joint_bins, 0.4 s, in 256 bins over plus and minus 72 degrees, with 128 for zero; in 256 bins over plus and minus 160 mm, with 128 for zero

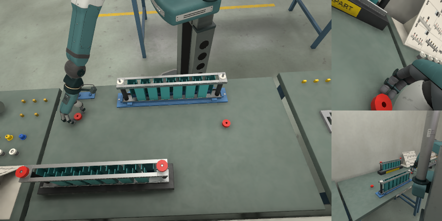R joints -28 71 70 2 0, 667 347 17, 0 0 -100, 88 48 0, 42, tips 15 18 124, 24 76 125, 6 75 125. Torso joints 736. Base. Camera 420 900 773, -16 -48 -86, -93 38 -4

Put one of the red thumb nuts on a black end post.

128 128 128 128 128 82 128 132 128 128 125 128 128 124 128 128 128 128 128
